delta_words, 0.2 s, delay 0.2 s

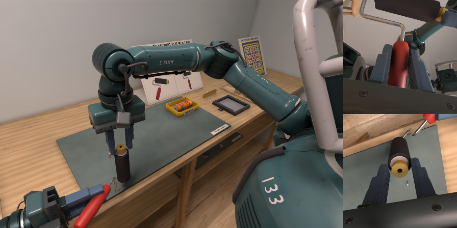R -102 327 347, -1 100 -1, -82 -1 -57, 32. L -137 396 259, 85 -2 52, -3 -100 1, 24. Base. Camera 1301, 4 54 84, 100 -7 0

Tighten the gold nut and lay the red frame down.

R near 1 ccw 43 close 21 L right 0 tipaway 0 close 15 B500500500
